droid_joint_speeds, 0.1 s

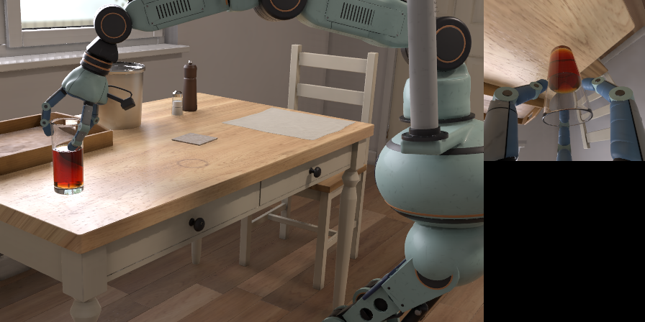R joints -49 64 37 -8 51 -47, 506 597 143, 26 28 -92, -18 95 24, 58, tips 0 -36 146, 34 19 146, -31 18 146. Torso joints 255. Camera -516 1407 478, 56 -78 -28, -81 -59 4

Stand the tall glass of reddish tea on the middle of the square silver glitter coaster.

[-0.01, -0.07, 0.08, 0.01, 0.04, 0.00, 0.69, 0.000, 0.000, 0.000, 0.000, 0.000, 0.000, 0.000, 0.000, 0.000, 0.000]
